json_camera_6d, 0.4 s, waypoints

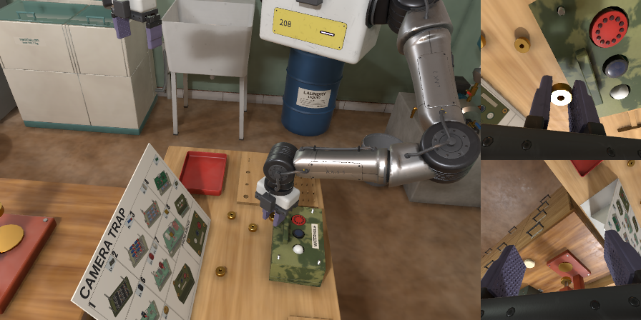R -246 -299 880, -4 78 63, 84 37 -40, 94. L 86 142 924, -5 78 63, 75 44 -49, 23. Base. Camera 803, 4 -78 -63
{"right": {"position": [-0.246, -0.299, 0.880], "rotation": [0.545, -0.508, 0.666, 0.837, 0.370, -0.403], "gripper": 0.094}, "left": {"position": [0.086, 0.142, 0.924], "rotation": [0.662, -0.445, 0.603, 0.748, 0.443, -0.495], "gripper": 0.023}, "base": [0.000, 0.000, 0.000]}

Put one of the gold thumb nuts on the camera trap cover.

{"right": {"position": [-0.246, -0.299, 0.880], "rotation": [0.545, -0.509, 0.666, 0.837, 0.371, -0.402], "gripper": 0.094}, "left": {"position": [0.121, 0.100, 0.964], "rotation": [-0.038, -0.628, 0.778, 0.998, 0.009, 0.057], "gripper": 0.017}, "base": [0.000, 0.000, 0.000]}
